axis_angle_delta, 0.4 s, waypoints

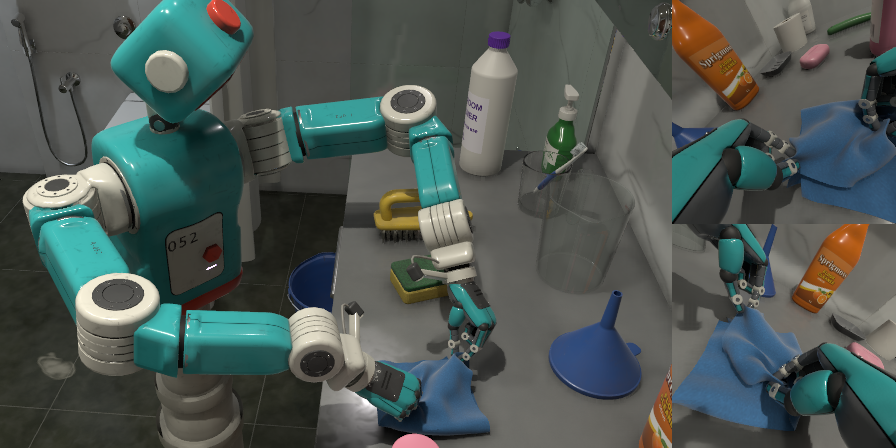R 440 72 21, -13 38 -91, 88 46 6, 0, tips 10 25 81, 11 36 82, 5 30 41, -6 28 37, -15 28 34. L 444 163 38, 7 -43 -90, -99 -16 0, 0, tips 8 -26 81, 11 -36 82, 4 -30 42, -6 -28 37, -14 -28 34. Camera 789 -336 654, -62 53 -58, 65 76 1

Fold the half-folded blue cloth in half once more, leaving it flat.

right position: 0.0 0.0 -0.1; gripper: 1.6; thumb: 0.0 -1.2 0.1; index: -0.1 1.3 0.1; middle: 0.0 -0.2 0.6; ring: 0.0 -0.1 0.6; little: 0.1 -0.2 0.5
left position: 0.0 0.0 0.0; thumb: 0.4 -1.3 -0.5; index: 0.1 1.0 -0.4; middle: 0.0 0.0 0.0; ring: 0.0 0.0 0.0; little: 0.0 0.0 0.0
